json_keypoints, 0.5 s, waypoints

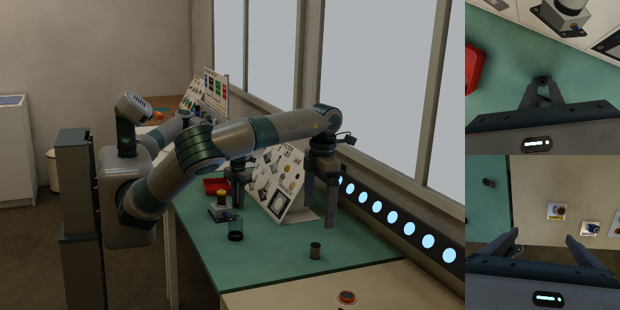R 540 -480 338, 0 0 -100, 0 -100 0, 128. L 517 315 14, 0 0 -100, 56 -83 0, 26. Base. Camera 38 -1575 890, 22 92 -31, 97 -23 0
{"right": {"points": [540.2, -479.9, 458.2, 540.0, -405.8, 338.3, 540.1, -553.8, 338.2]}, "left": {"points": [516.4, 314.5, 134.4, 529.5, 295.8, 14.3, 503.8, 333.6, 14.4]}, "base": [0.0, 0.0, 0.000]}

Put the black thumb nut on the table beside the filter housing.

{"right": {"points": [540.5, -480.1, 458.1, 540.3, -406.0, 338.2, 540.3, -554.0, 338.1]}, "left": {"points": [516.3, 315.0, 133.3, 534.0, 289.7, 13.3, 499.3, 340.7, 13.3]}, "base": [0.0, -0.1, 0.000]}
